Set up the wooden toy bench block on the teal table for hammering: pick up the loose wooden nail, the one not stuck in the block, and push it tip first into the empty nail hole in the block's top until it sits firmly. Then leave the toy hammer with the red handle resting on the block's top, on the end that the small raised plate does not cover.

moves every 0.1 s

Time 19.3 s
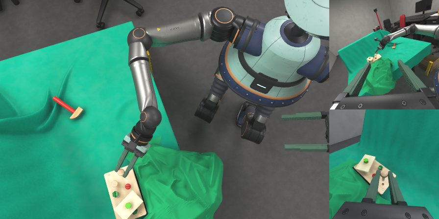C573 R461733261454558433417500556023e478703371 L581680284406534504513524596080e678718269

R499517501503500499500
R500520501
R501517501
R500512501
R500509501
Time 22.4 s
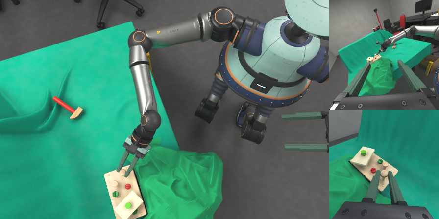C573 R460743261454559434417499556023e478707371 L581680284406534504513524596080e678718269

R500502500501500499515
R500502500501500499508
hold
hold
R500499500
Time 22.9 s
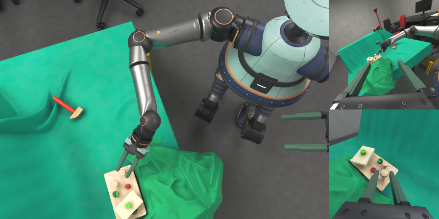C573 R460744261455560434417499556031e478707371 L581680284406534504513524596080e678718269

R500494500
R500488500
R500486500501500500500
R500488500502500499493
R500492499505500496500
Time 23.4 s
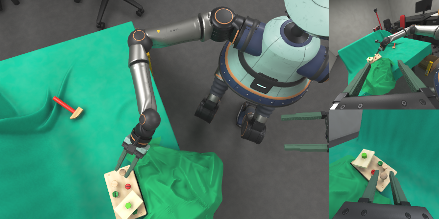C573 R460738261455562435417499556031e478705370 L581680284406534504513524596080e678718269

R499496499509500493481
R499498499513500491500
R499500500514500490485
R500500500514501490500
R500502500514501491500
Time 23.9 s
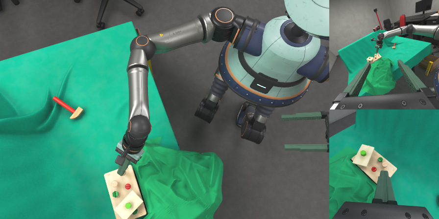C573 R460738261467581451417500557000e482700360 L581680284406534504513524596080e678718269

R500502499512500492500
R500503500510500493500
R500503500508500495500
R500503500505500497500
hold
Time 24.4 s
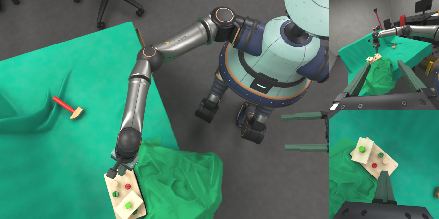C573 R460739261478591466417500556000e488698349 L581680284406534504513524596080e678718269

R499501500501501500500
hold
R500500500500500500500
hold
hold
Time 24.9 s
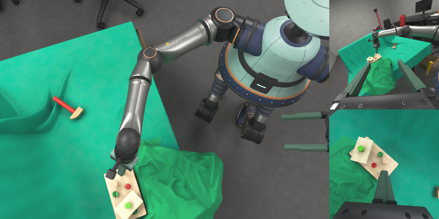C573 R460739261478592467418500557000e488698349 L581680284406534504513524596080e678718269

hold
R500502500
R500504500
R500505500
R500504500
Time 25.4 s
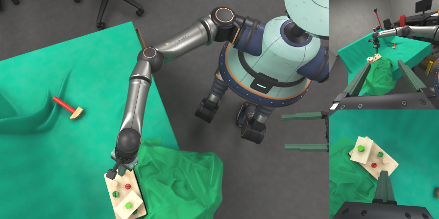C573 R460740261477592467418500557000e488698349 L581680284406534504513524596080e678718269

R500506500
R500508500
hold
hold
hold
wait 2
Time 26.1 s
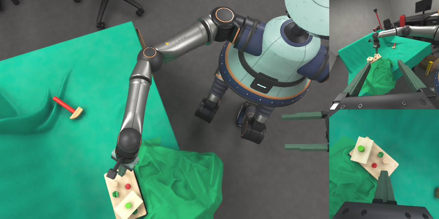C573 R460740260477591466418500557000e488698349 L581680284406534504513524596080e678718269

R499511501
R499514502
R498517502
R498521502
R497524503
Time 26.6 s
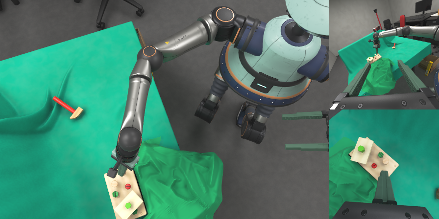C573 R460740261476590464417501556000e487699350 L582680285406533504513525596080e678718269

R497527503
R497530504
R497533504
hold
hold
hold
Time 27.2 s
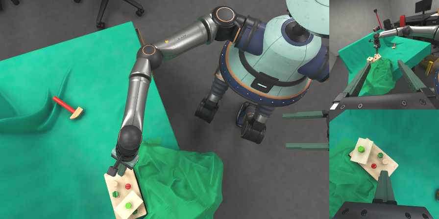C573 R460740261476590463417501556000e486699351 L582680285406533504513525596080e678718269

hold
hold
R497533508
R496533511
R494533509
R492532504
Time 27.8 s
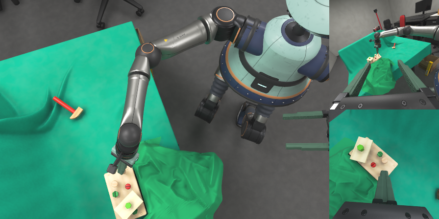C573 R460740262477590462417502556000e485700353 L582680285406533504513525596080e678718269

R492532500
R494532498
R497532497
R500532497
R504532499
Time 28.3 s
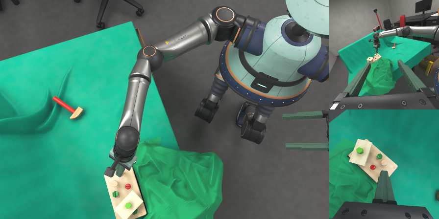C573 R458740260476590462418502557000e487700350 L582680285406533504513525596080e678718269

R506532502
R507532505
R507532508
R505533509e497506505
R502533510
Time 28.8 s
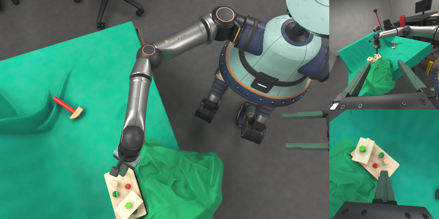C573 R461740261475589463417500556000e486699352 L582680285406533504513525596080e678717269

R498533509
R494532508
R491532506
R489532504
R488531501
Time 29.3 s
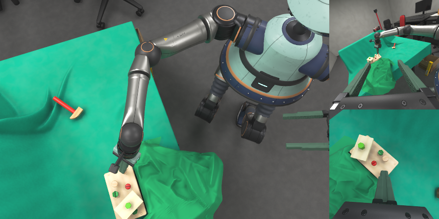C573 R461741263477590463417502556000e485699354 L582680285406533504513525596080e679717269

R488532499
R490532497
R494532496
R498532497
R500532498
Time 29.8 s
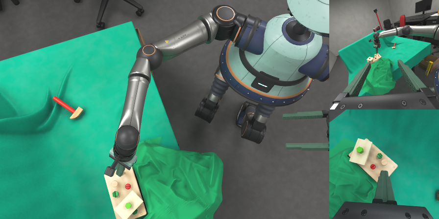C573 R458740260477590463417502556000e487699351 L582680285406533504513525596080e679717269

R503532500
R506532502
R507532505
R507532507
R505533509
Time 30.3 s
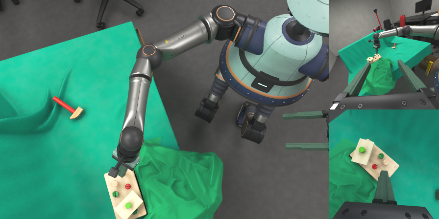C573 R461740260475589463418501557000e486698351 L582680285406533504513525596080e679717269

R502533510
R498533510
R495532508
R492532506
R490531503
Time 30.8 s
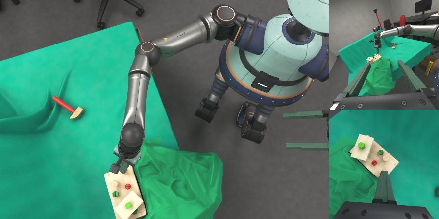C573 R461741263476590463417501556000e485699354 L582680285406533504513525596080e679717269

R491531499
R494531496
R495531496
hold
hold
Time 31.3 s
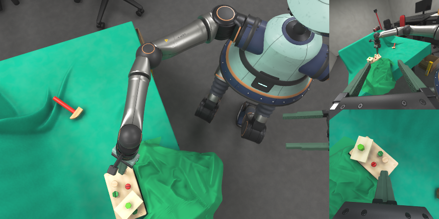C573 R460740262477590464417501556000e486699352 L582680285406533504513525596080e679717269

hold
hold
R495532503
R494533505
R492533504
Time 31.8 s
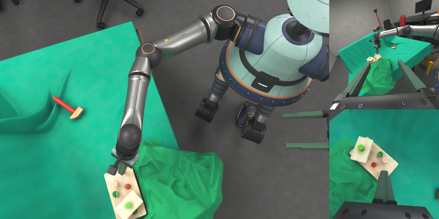C573 R460740262477590463417502556000e486699353 L582680285406533504513525596080e679717269

R490533501
R491533499
R494533498
R498533498
R502532498
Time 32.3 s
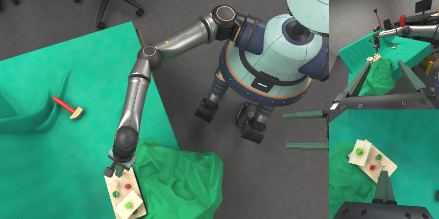C573 R458741260477590462418502557000e487699350 L582680285406533504513525596080e679717269

R506532500
R508532503
R509532506
R507532508
R505532511
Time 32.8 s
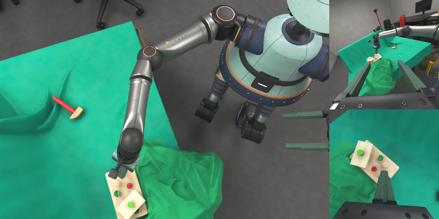C573 R460740259475589462418501557000e487699350 L582680285406533504513525596080e679717269

R502533513
R498533513
R495534513
R493534512
R492534510
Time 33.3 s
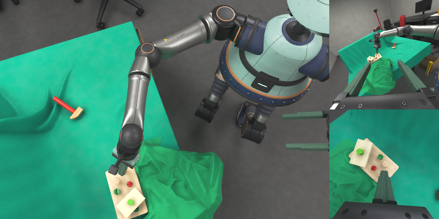C573 R460740261475589461417502556000e485699353 L582680285406533504513525596080e679717269

R493534506
R494534503
R497533502
R499532501
R501532501
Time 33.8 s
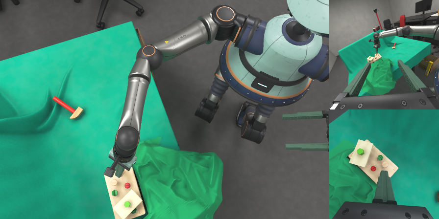C573 R458741259476589462417502556000e487699350 L582680285406533504513525596080e679717269

R502532502
R504531504
R507531504
R509531506
R509532508
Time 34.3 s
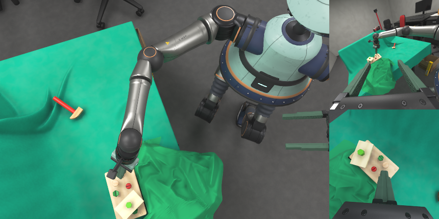C573 R460741258475589462418501557000e487699350 L582680285406533504513525596080e679717269

R505532511
R502533512
R498533513
R496534513
R493534512
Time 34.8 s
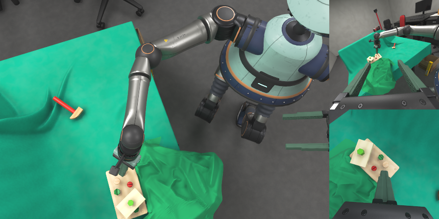C573 R460740261475589461417501556000e485699353 L582680285406533504513525596080e679717269

R493534509
R496534505
R500533501
R502533502
hold
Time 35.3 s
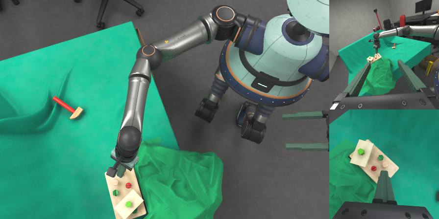C573 R459740259475589462417502556000e486699351 L582680284406533504513525596080e679717269

hold
hold
hold
hold
R499533513
R499534518
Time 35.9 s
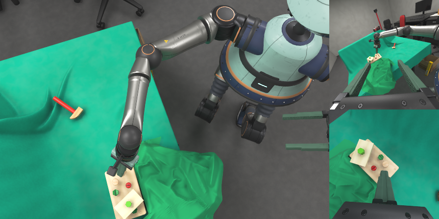C573 R459740261475589461417502556000e486699352 L582680285406533504513525596080e679717269

R496534515
R495535507
R496535502
R499535501
R501534501
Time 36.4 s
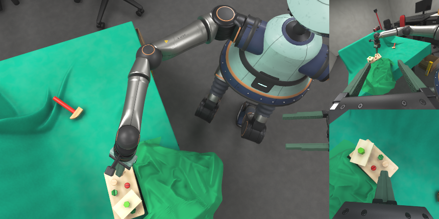C573 R458741260476589461417502556000e486699352 L582680285406533504513525596080e679717269

R502534502
R505533504
R507533505
R509533506
R508534508
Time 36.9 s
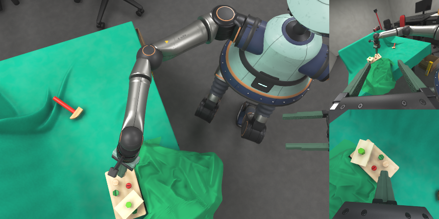C573 R460740260475589462418501557000e487699351 L582680285406533504513525596080e679717269

R506534510
R503535512
R499535514
R495536514
R493536512
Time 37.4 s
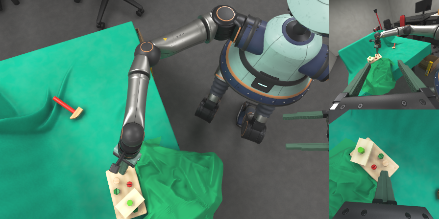C573 R461740262475589461417502556000e485699354 L582680285406533504513525596080e679717269

R492536509
R492536506
R494535504
R497535502
R498534501
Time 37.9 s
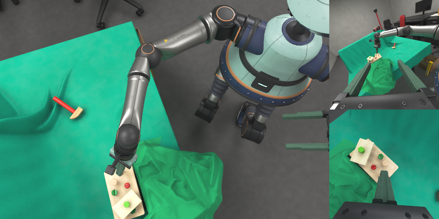C573 R458740261476589461417502556000e486699352 L582680285406533504513525596080e679717269

R499534501
R501534502
R504534502
R507533503
R509533506
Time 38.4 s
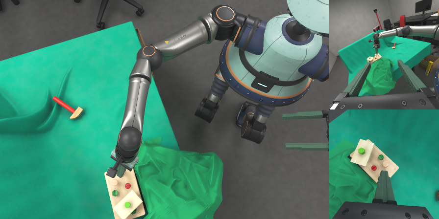C573 R459740260475589462418501557000e487699351 L582680285406533504513525596080e679717269

R508534508
R506534510
R503535512
R499535513
R496536513
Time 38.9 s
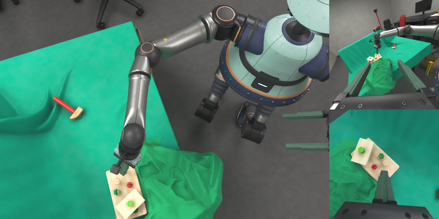C573 R461740261475589461417501556000e485699354 L582680285406533504513525596080e679717269

R493536511
R493536509
R496534505
R500534501
hold
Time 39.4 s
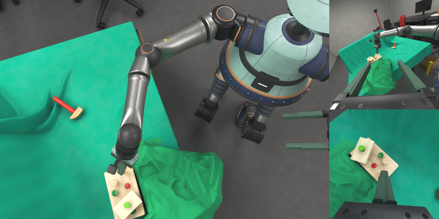C573 R459741262476589462418502557000e485699353 L582680285406533504513525596080e679717269

hold
hold
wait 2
R499533505
R497533506
R495533505
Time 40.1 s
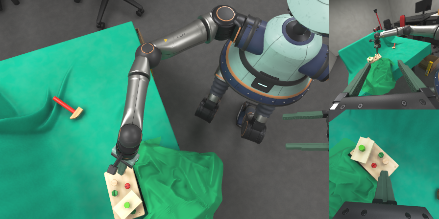C573 R460741262476589462418502557000e485699353 L582680285406533504513525596080e679717269

R493533503
R493533500
R493533497
R495533495
R498533493
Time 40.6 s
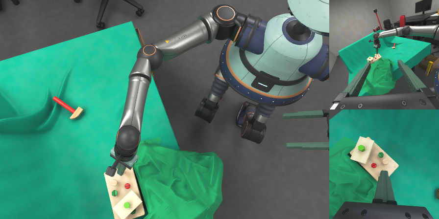C573 R459741261477591464417502556000e487699350 L582680285406533504513525596080e679717269

R501533493
R504533494
R506533496
R508533499
R509533503
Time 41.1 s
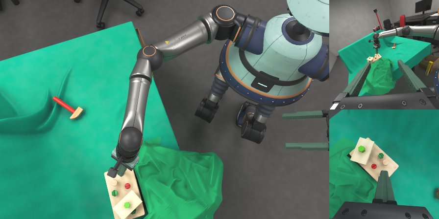C573 R460741261475590464418500557000e487699350 L582680285406533504513525596080e679717269

R507533505
R502534507
R498534509
R495534509
R494534508
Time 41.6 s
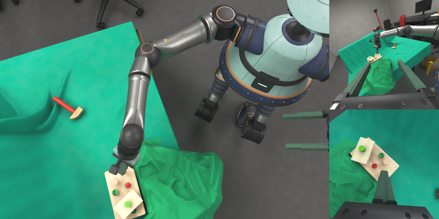C573 R460740261475589462418501557000e485699353 L582680285406533504513525596080e679717269

R494534505
R493533503
R492533502
R493533499
R495533497
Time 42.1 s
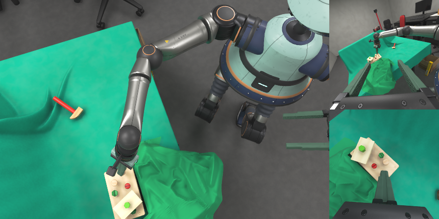C573 R459741261477590463417502556000e487699351 L582680285406533504513525596080e679717269

R497533495
R500533495
R504533496
R506533498
R508533501
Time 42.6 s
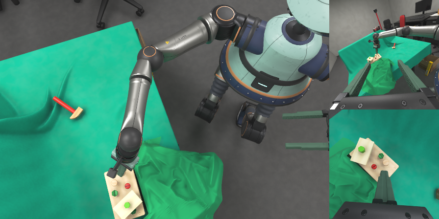C573 R459741260475590464418500557000e487699350 L582680285406533504513525596080e679717269

R508533504
R506533507
R502533508
R498534510
R495534510
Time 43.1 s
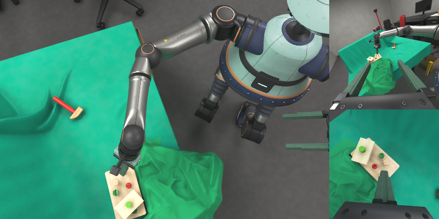C573 R461740261475589462418501557000e485699353 L582680285406533504513525596080e679717269

R494534508
R497534504
R500533501
R500533502
hold
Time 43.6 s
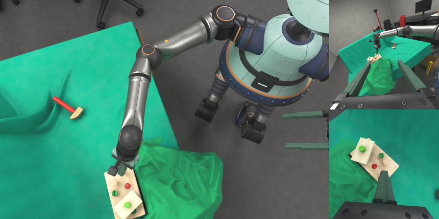C573 R460741261475589462418501557000e486699352 L582680285406533504513525596080e679717269

hold
hold
hold
R499534503
hold
R499535503
R498536503
R498537503
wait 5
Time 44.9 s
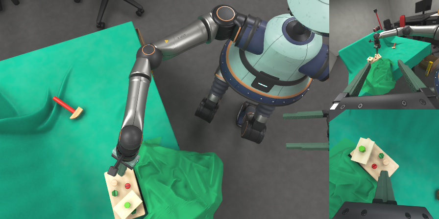C573 R460741261475589463418501557000e486699352 L582680285406533504513525596080e679717269

hold
hold
R498537504
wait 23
R498537504
hold
hold
hold
hold
hold
hold
hold
hold
hold
hold
hold
hold
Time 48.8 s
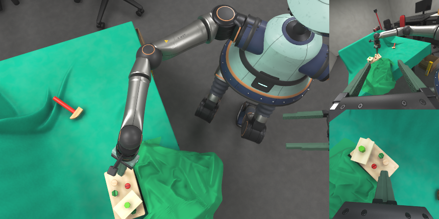C573 R460741261475589462418501557000e486699352 L582680285406533504513525596080e679717269

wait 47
R498537504
hold
hold
hold
hold
hold
hold
hold
hold
hold
hold
hold
hold
hold
hold
hold
hold
hold
hold
hold
hold
hold
hold
hold
hold
hold
hold
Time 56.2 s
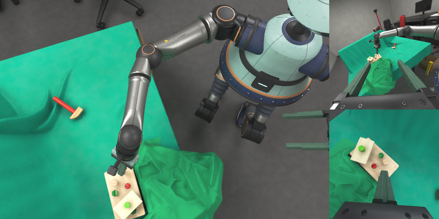C573 R460741261476589462418501557000e486699352 L582680285406533504513525596080e679717269

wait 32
R498536504
hold
hold
hold
hold
hold
hold
hold
hold
hold
hold
hold
hold
hold
hold
hold
hold
hold
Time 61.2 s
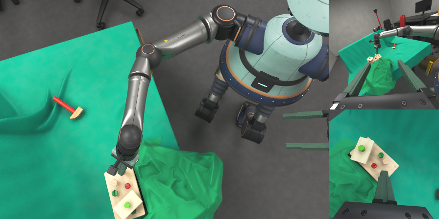C573 R460741261476589462418501557000e486700352 L582680285406533504513525596080e679717269

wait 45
R497535504
hold
hold
hold
hold
hold
hold
hold
hold
hold
hold
hold
hold
hold
hold
hold
hold
hold
hold
hold
hold
hold
hold
hold
hold
hold
hold
hold
hold
hold
hold
hold
hold
hold
hold
hold
hold
hold
hold
hold
hold
hold
hold
